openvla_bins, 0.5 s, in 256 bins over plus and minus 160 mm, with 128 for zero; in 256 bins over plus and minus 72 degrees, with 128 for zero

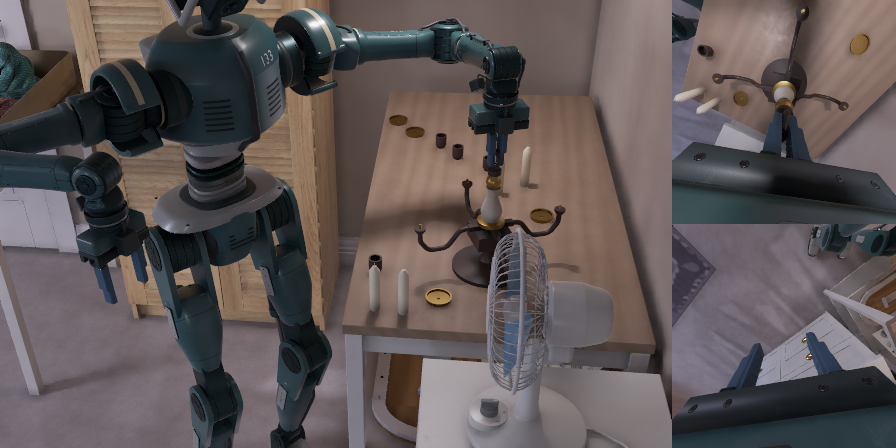R -355 104 1442, 10 86 49, 58 -45 68, 60. L 327 -133 1746, 3 84 54, 98 -13 14, 8. Base. Camera 1940, -3 -84 -54

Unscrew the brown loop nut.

128 128 128 128 128 128 140 128 128 128 125 48 76 12 128 128 128
